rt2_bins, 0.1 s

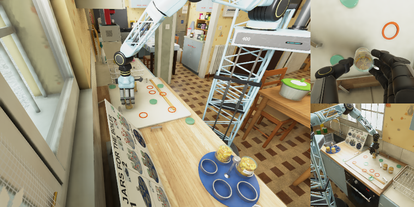R 485 -641 78, 0 0 -100, 83 56 0, 52, tips 0 -35 175, 30 33 177, 0 40 179, -30 32 177. Camera 1113 -154 589, -75 -34 -57, -43 90 2

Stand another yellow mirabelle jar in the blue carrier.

0 129 128 134 128 128 128 192 128 128 128 128 126 129 128 127 128 128 127 128
